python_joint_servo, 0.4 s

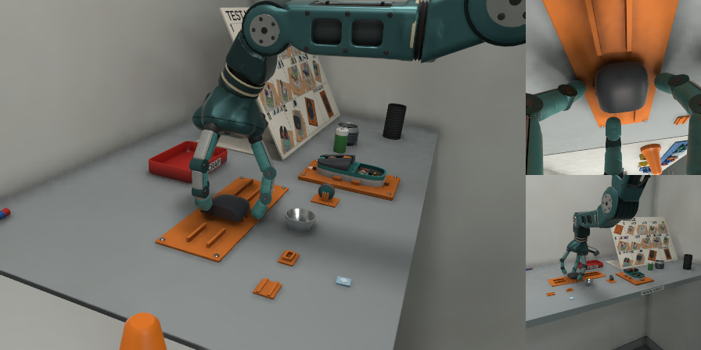R joints 36 26 60 -6 -58 -132, 499 -248 30, 20 33 -92, -26 93 28, 68, tips 0 -43 154, 51 29 155, -21 12 152. Torso joints 813. Base. Camera 633 317 307, -31 -87 -38, -95 30 8
arm.servo_j([0.632, 0.450, 1.049, -0.099, -1.019, -2.308])
arm.gripper.move(0.068)
arm.move_thumb(0.000, -0.043, 0.154)
arm.move_index(0.051, 0.029, 0.155)
arm.move_middle(-0.021, 0.012, 0.152)
torso.move(0.813)
base.move(0.000, 0.000, 0.000)

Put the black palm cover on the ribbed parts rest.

arm.servo_j([0.632, 0.440, 1.117, -0.089, -1.085, -2.316])
arm.gripper.move(0.065)
arm.move_thumb(0.000, -0.041, 0.153)
arm.move_index(0.051, 0.030, 0.155)
arm.move_middle(-0.020, 0.012, 0.152)
